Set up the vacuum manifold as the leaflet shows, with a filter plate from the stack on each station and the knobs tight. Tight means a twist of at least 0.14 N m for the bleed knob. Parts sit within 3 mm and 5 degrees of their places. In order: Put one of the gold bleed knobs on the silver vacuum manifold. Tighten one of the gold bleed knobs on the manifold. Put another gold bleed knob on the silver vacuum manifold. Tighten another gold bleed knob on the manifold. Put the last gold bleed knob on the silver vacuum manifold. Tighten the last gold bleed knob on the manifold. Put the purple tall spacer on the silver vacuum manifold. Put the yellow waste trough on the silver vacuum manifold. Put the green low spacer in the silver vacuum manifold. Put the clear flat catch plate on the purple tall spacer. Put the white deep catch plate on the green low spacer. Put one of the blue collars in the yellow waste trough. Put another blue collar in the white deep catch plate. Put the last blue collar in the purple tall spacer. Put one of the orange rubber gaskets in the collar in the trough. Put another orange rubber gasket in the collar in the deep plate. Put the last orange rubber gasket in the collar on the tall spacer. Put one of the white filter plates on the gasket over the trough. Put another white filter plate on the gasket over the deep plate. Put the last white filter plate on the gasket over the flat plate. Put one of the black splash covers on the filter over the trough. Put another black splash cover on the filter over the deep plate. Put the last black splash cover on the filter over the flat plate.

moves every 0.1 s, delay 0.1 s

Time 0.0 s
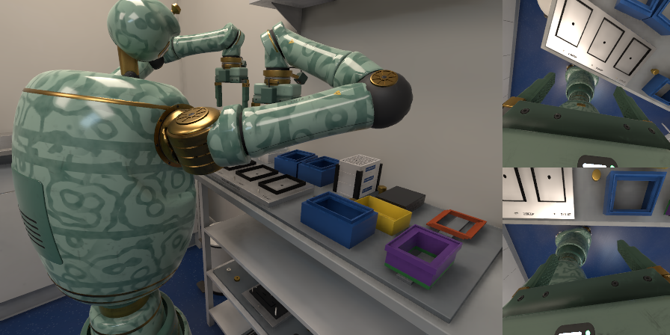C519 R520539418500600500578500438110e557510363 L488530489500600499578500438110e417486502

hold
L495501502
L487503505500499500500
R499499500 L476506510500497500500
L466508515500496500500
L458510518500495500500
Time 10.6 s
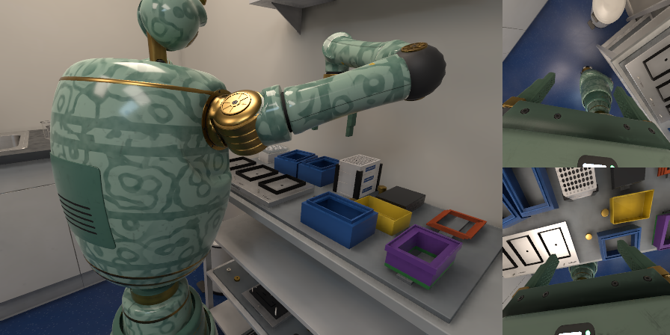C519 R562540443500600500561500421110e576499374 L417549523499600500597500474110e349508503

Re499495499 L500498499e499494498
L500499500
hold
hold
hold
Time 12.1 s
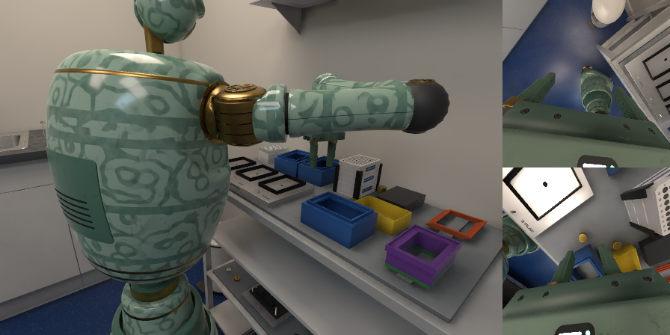C519 R556567438500600500592500540045e578513371 L418549523500600500597500474110e349505503

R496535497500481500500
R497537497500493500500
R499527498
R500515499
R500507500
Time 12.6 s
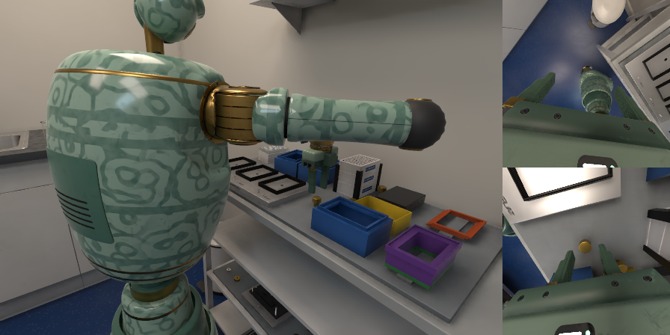C519 R555584437500600500579500562045e578522370 L418549523500600500597500474110e349505503

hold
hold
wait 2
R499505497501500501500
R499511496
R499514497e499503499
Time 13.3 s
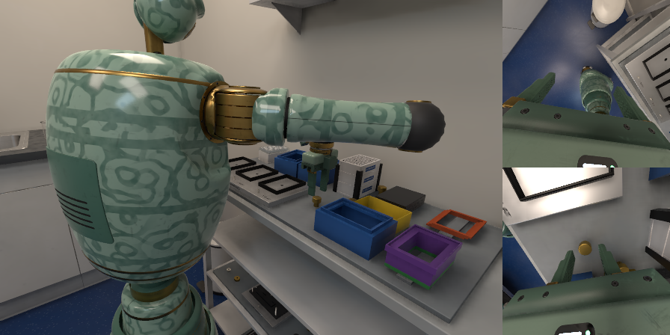C519 R555586437500600500579500561045e578523369 L417549523500600500597500474110e349505503

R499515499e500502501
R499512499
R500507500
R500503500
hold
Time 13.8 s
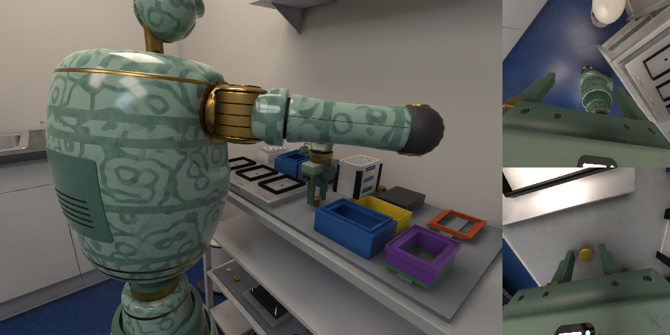C519 R555593436499600501579500561045e578524369 L418549523500600500597500474110e349505503

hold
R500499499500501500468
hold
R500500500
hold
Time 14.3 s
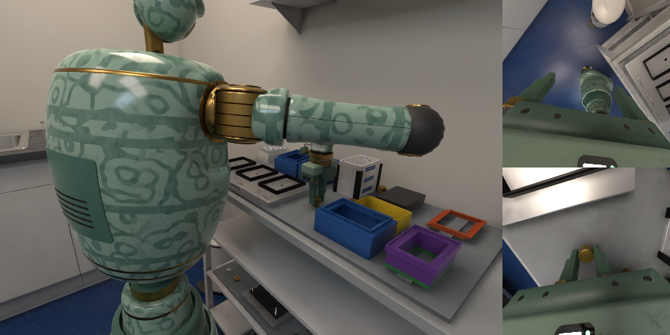C519 R555593436499600501580500560026e578524369 L417549523500600500597500474110e349505502

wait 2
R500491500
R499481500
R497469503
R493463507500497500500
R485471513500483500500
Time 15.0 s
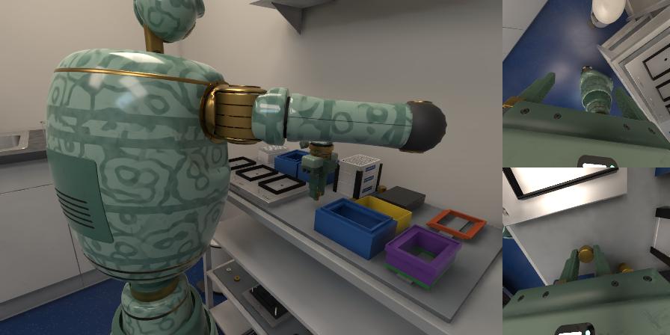C519 R554586437499600501580500561026e578522369 L418549523500600500597500474110e349505502

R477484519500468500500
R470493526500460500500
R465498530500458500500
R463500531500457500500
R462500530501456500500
